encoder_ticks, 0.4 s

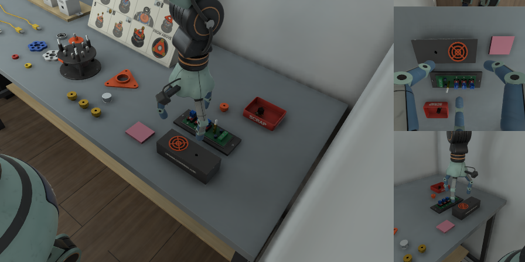R joints 15 27 116 2 32 -84, 425 -118 97, 1 0 -100, 40 92 0, 104, tips 0 -60 147, 52 30 147, -52 30 147. Torso joints 321. Base. Camera 65 -444 565, 53 44 -73, 69 -72 7
2224,2360,3369,2073,2416,1095,104,0,-60,147,52,30,147,-52,30,147,321,0,0,2048

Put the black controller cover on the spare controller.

2266,2336,3450,2077,2364,1044,104,0,-60,147,52,30,147,-52,30,147,321,0,0,2048
